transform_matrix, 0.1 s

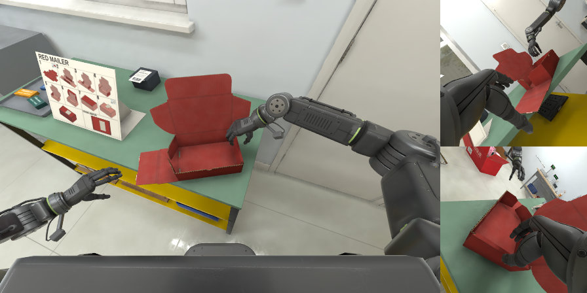R 493 -70 875, 6 5 -100, -4 100 4, 35, tips 12 15 104, 17 63 105, 3 63 105, -11 63 102, -23 65 92. L 338 361 838, 46 -48 -75, -52 54 -67, 81, tips 13 10 103, 18 -89 104, 3 -89 105, -10 -90 102, -23 -85 87. Base. Head 0 54. Camera 125 1 1363, 58 0 -81, 0 -100 0
right matrix: -0.997 -0.043 0.057 0.493 -0.040 0.998 0.046 -0.070 -0.058 0.044 -0.997 0.875; gripper: 0.035; thumb: 0.012 0.015 0.104; index: 0.017 0.063 0.105; middle: 0.003 0.063 0.105; ring: -0.011 0.063 0.102; little: -0.023 0.065 0.092
left matrix: -0.722 -0.516 0.460 0.338 -0.692 0.539 -0.481 0.361 0.000 -0.665 -0.746 0.838; gripper: 0.081; thumb: 0.013 0.010 0.103; index: 0.018 -0.089 0.104; middle: 0.003 -0.089 0.105; ring: -0.010 -0.090 0.102; little: -0.023 -0.085 0.087
base: 0.000 0.000 0.000
head: -0.001 0.949

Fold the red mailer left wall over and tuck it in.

right matrix: -0.998 -0.026 0.052 0.492 -0.023 0.999 0.045 -0.067 -0.053 0.043 -0.998 0.874; gripper: 0.034; thumb: 0.012 0.018 0.104; index: 0.017 0.061 0.105; middle: 0.003 0.061 0.105; ring: -0.011 0.061 0.102; little: -0.023 0.062 0.092
left matrix: -0.725 -0.515 0.457 0.338 -0.688 0.541 -0.483 0.361 0.001 -0.665 -0.747 0.835; little: -0.024 -0.088 0.085
head: -0.003 0.948
